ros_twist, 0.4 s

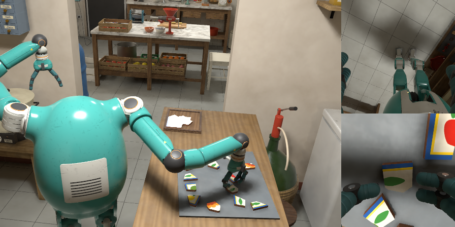R -288 -637 42, 0 0 -100, 33 -94 0, 43, tips 0 -30 129, 12 29 131, -12 29 131. L 420 128 314, 0 0 -100, 0 -100 0, 126, tips 0 75 145, 12 -74 147, -12 -74 147. Base. Camera -1276 41 993, 83 -30 -46, -32 -95 4

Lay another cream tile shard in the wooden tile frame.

right_twist: {linear: {x: -0.003, y: -0.001, z: -0.053}, angular: {x: 0.00, y: 0.00, z: 0.00}}
right_gripper: {position: 0.042}
right_thumb: {thumb_x: 0.000, thumb_y: 0.000, thumb_z: 0.000}
right_index: {index_x: 0.000, index_y: 0.000, index_z: 0.000}
right_middle: {middle_x: 0.000, middle_y: 0.000, middle_z: 0.000}
left_twist: {linear: {x: 0.000, y: 0.000, z: 0.000}, angular: {x: 0.00, y: 0.00, z: 0.00}}
left_gripper: {position: 0.126}
left_thumb: {thumb_x: 0.000, thumb_y: 0.000, thumb_z: 0.000}
left_index: {index_x: 0.000, index_y: 0.000, index_z: 0.000}
left_middle: {middle_x: 0.000, middle_y: 0.000, middle_z: 0.000}
cmd_vel: {linear: {x: 0.000, y: 0.000}, angular: {z: 0.000}}
